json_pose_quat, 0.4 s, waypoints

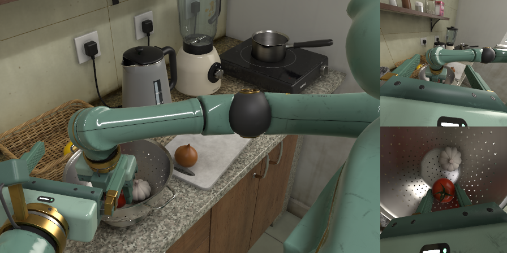R 547 86 82, 8 -13 -99, -86 -50 0, 50. L 435 206 334, 57 -82 -7, -82 -56 -12, 110. Camera 63 401 678, 52 -61 -59, -76 -65 0
{"right": {"position": [0.547, 0.086, 0.082], "rotation": [0.038, 0.865, -0.496, 0.068], "gripper": 0.050}, "left": {"position": [0.435, 0.206, 0.334], "rotation": [0.278, 0.625, -0.379, 0.623], "gripper": 0.110}}

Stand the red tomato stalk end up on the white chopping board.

{"right": {"position": [0.547, 0.030, 0.150], "rotation": [0.036, 0.880, -0.468, 0.070], "gripper": 0.046}, "left": {"position": [0.434, 0.206, 0.334]}}
